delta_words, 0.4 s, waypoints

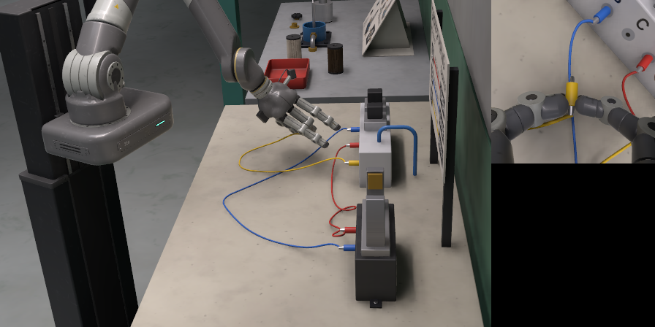R 96 889 1939, 60 79 13, 52 -27 -81, 6, tips 0 -17 158, 30 98 175, 0 12 161, -30 107 171. Base. Camera 962, -4 45 89, 100 8 0

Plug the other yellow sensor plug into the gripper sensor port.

R left 6 near 113 tipnear 5 cw 7 close 6t500509495i500497501m500485492r500496503
